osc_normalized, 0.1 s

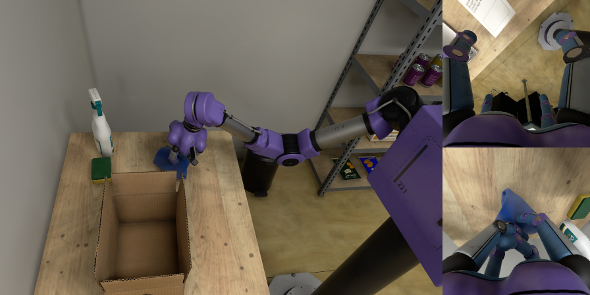R 662 -416 98, 17 -16 -97, 69 -68 24, 0, tips 0 21 146, 14 0 180, 0 -23 106, -14 1 180. L 444 406 299, 0 0 -100, 0 -100 0, 195, tips 0 110 179, 110 0 179, 0 -110 179, -110 0 179. Camera 781 300 940, -24 -64 -73, -97 21 13

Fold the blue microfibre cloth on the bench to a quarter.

[0.000, 0.000, 0.000, 0.000, 0.000, 0.000, 1.00, 0.000, 0.000, 0.000, 0.000, 0.000, 0.000, 0.000, 0.000, 0.000, 0.000, 0.000, 0.000, 0.000, 0.000, 0.000, 0.000, 0.000, 0.000, -1.00, 0.000, 0.000, 0.000, 0.000, 0.000, 0.000, 0.000, 0.000, 0.000, 0.000, 0.000, 0.000]
